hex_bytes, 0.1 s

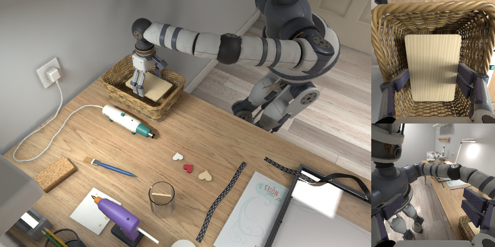R 77 497 972, 62 34 -71, -75 -1 -66, 120. L -120 773 799, 0 100 0, -57 0 -82, 99. Camera 858, 2 78 62, 100 -2 0

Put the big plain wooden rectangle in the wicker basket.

8008008008008008000007FF8038D1800800800413
